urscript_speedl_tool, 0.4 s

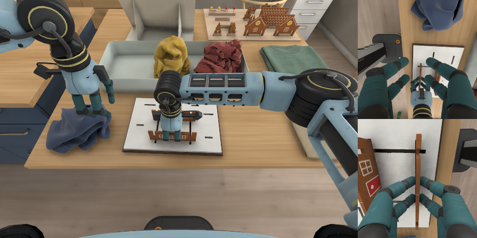R -21 512 290, 1 100 -1, -2 -1 -100, 0, tips 19 -8 131, 19 9 130, -19 8 130, -19 -9 130. L -200 338 275, 0 100 0, 0 0 100, 29, tips 18 23 131, 19 -23 131, -19 -23 131, -19 22 131. Base. Head 0 55. Camera 579, 0 82 57, 100 0 0

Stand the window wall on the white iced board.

speedl(in_tool([0.003, 0.000, -0.084, 0.00, 0.00, 0.00]), a=5) # right
rq_move(198) # right
set_thumb([0.001, -0.046, 0.005]) # right
set_index([0.000, 0.056, 0.011]) # right
set_middle([0.000, 0.055, 0.012]) # right
set_ring([0.000, -0.057, 0.011]) # right
speedl(in_tool([0.000, 0.000, 0.000, 0.00, 0.00, 0.00]), a=5) # left
rq_move(188) # left
set_thumb([0.000, 0.000, 0.000]) # left
set_index([0.000, 0.000, 0.000]) # left
set_middle([0.000, 0.000, 0.000]) # left
set_ring([0.000, 0.000, 0.000]) # left
set_base([0.000, 0.000, 0.000])
set_head([0.00, 0.00])
